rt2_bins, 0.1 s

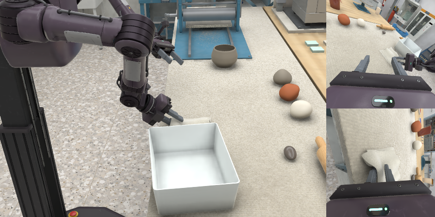R 456 28 25, 72 25 -64, 67 -5 74, 22. L 442 278 161, 62 -69 -37, -58 -72 38, 65. Camera 516 -1153 721, -8 88 -48, 100 7 -5

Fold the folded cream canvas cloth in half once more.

0 129 128 129 128 128 128 185 128 128 128 128 128 128 105
